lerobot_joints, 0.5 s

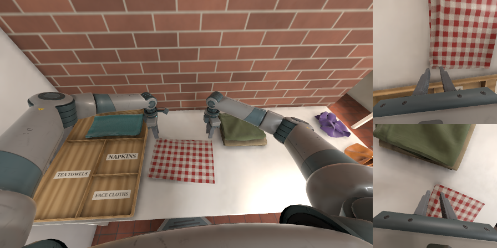R joints 54 33 -69 88 64 -92 134, 601 -208 879, -10 0 -100, -99 -10 10, 32. L joints 78 21 -109 77 88 -68 -34, 639 122 877, -9 0 -100, -100 2 9, 32. Torso joints 860. Base. Head -7 51. Camera 133 -9 1580, 63 -7 -78, -11 -99 0
{"right_j1.pos": 53.8, "right_j2.pos": 32.7, "right_j3.pos": -68.6, "right_j4.pos": 87.8, "right_j5.pos": 64.2, "right_j6.pos": -92.3, "right_j7.pos": 134.1, "right_grip.pos": 25, "left_j1.pos": 78.2, "left_j2.pos": 21.1, "left_j3.pos": -108.7, "left_j4.pos": 76.5, "left_j5.pos": 88.2, "left_j6.pos": -68.0, "left_j7.pos": -34.2, "left_grip.pos": 25, "t1.pos": 860.1, "forward.pos": 0.0, "left.pos": 0.0, "turn_left.pos": 0.0, "pan.pos": -6.5, "tilt.pos": 50.6}

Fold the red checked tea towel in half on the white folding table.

{"right_j1.pos": 56.9, "right_j2.pos": 31.9, "right_j3.pos": -72.6, "right_j4.pos": 89.3, "right_j5.pos": 64.7, "right_j6.pos": -90.9, "right_j7.pos": 113.8, "right_grip.pos": 26, "left_j1.pos": 79.1, "left_j2.pos": 23.7, "left_j3.pos": -109.1, "left_j4.pos": 83.0, "left_j5.pos": 85.4, "left_j6.pos": -67.2, "left_j7.pos": -22.8, "left_grip.pos": 25, "t1.pos": 861.1, "forward.pos": 0.2, "left.pos": 0.0, "turn_left.pos": 0.0, "pan.pos": -6.5, "tilt.pos": 50.6}
